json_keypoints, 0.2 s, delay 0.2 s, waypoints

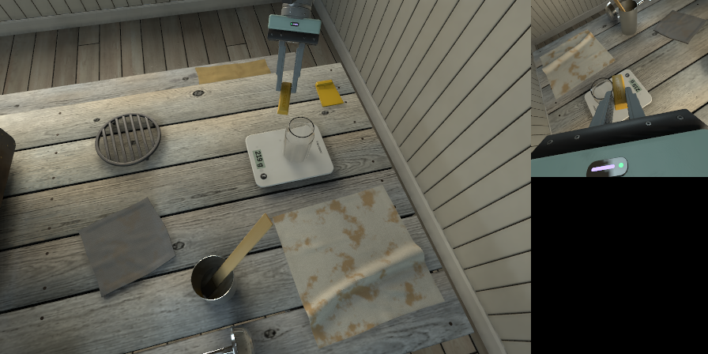R 555 -185 202, -25 -63 -74, -93 36 0, 24. Camera 370 -664 726, 14 44 -89, 97 -24 3
{"arm": {"points": [584.1, -109.6, 289.9, 575.2, -193.3, 201.6, 534.2, -177.5, 201.7]}}

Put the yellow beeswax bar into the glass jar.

{"arm": {"points": [605.6, -147.5, 321.2, 601.5, -210.2, 217.3, 566.4, -196.8, 217.4]}}
